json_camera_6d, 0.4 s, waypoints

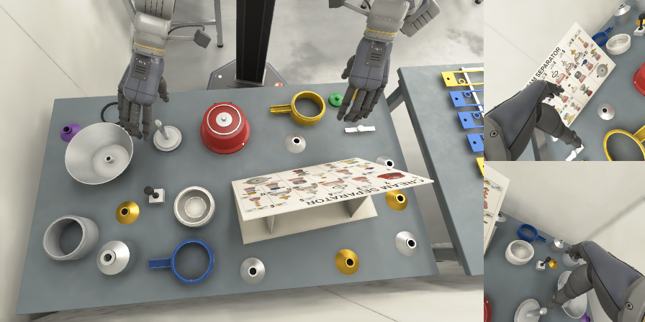R -201 -105 593, -12 49 86, -26 82 -51, 96, tips 15 -12 123, 21 106 124, 4 106 125, -13 107 122, -28 104 102. L 247 -159 617, -2 33 95, 17 -93 33, 96, tips 15 12 123, 21 -106 124, 4 -106 125, -13 -107 122, -28 -104 102. Base. Camera 791, 2 -33 -94
{"right": {"position": [-0.201, -0.105, 0.593], "rotation": [0.957, 0.290, -0.030, -0.264, 0.821, -0.506], "gripper": 0.096, "thumb": [0.015, -0.012, 0.123], "index": [0.021, 0.106, 0.124], "middle": [0.004, 0.106, 0.125], "ring": [-0.013, 0.107, 0.122], "little": [-0.028, 0.104, 0.102]}, "left": {"position": [0.247, -0.159, 0.617], "rotation": [-0.985, -0.170, 0.034, 0.172, -0.930, 0.325], "gripper": 0.096, "thumb": [0.015, 0.012, 0.123], "index": [0.021, -0.106, 0.124], "middle": [0.004, -0.106, 0.125], "ring": [-0.013, -0.107, 0.122], "little": [-0.028, -0.104, 0.102]}, "base": [0.000, 0.000, 0.000]}

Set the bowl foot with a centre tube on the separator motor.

{"right": {"position": [-0.216, -0.097, 0.682], "rotation": [0.939, 0.331, -0.089, -0.342, 0.886, -0.312], "gripper": 0.096, "thumb": [0.015, -0.012, 0.123], "index": [0.021, 0.106, 0.124], "middle": [0.004, 0.106, 0.125], "ring": [-0.013, 0.107, 0.122], "little": [-0.028, 0.104, 0.102]}, "left": {"position": [0.247, -0.159, 0.617], "rotation": [-0.985, -0.170, 0.035, 0.172, -0.930, 0.326], "gripper": 0.096, "thumb": [0.015, 0.012, 0.123], "index": [0.021, -0.106, 0.124], "middle": [0.004, -0.106, 0.125], "ring": [-0.013, -0.107, 0.122], "little": [-0.028, -0.104, 0.102]}, "base": [0.000, 0.000, 0.000]}
